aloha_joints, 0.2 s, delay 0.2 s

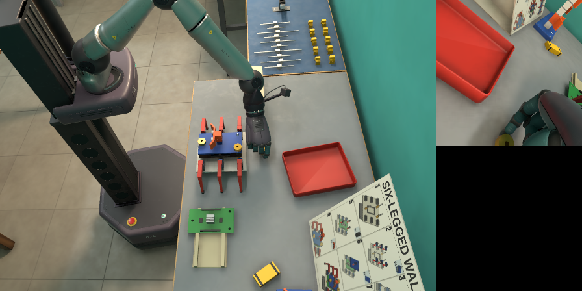R joints 10 56 -14 86 -44 37 110, 552 -282 14, -1 0 -100, -2 -100 0, 18, tips 15 24 124, 15 69 125, 7 45 63, -10 42 56, -22 42 51. Torso joints 679. Base. Camera 426 -919 972, -2 58 -81, 98 -13 -12
[0.172, 0.979, -0.241, 1.499, -0.760, 0.638, 1.912, 0.19, 0.015, 0.024, 0.124, 0.015, 0.069, 0.125, 0.007, 0.045, 0.063, -0.010, 0.042, 0.056, -0.022, 0.042, 0.051, 0.679, 0.000, 0.000, 0.000]

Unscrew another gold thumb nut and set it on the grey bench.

[0.184, 0.885, -0.229, 1.521, -0.732, 0.697, 1.848, 0.20, 0.015, 0.024, 0.124, 0.015, 0.070, 0.126, 0.007, 0.045, 0.069, -0.010, 0.041, 0.062, -0.021, 0.040, 0.054, 0.679, 0.000, 0.000, 0.000]
